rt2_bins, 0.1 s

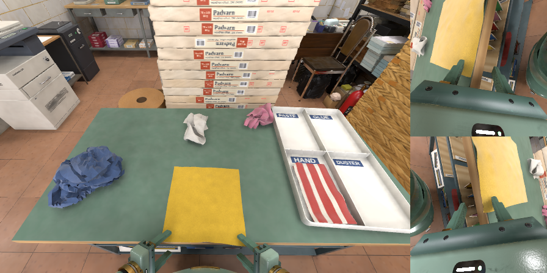R 214 -118 811, 63 50 -59, 69 -1 72, 57. L 223 126 808, 63 -51 -59, -68 0 -73, 64. Base. Head 0 48. Camera 118 0 1457, 67 0 -74, 0 -100 0

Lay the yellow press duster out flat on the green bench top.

0 126 128 129 128 128 128 129 125 128 129 128 128 128 123 128 128 128 128 128
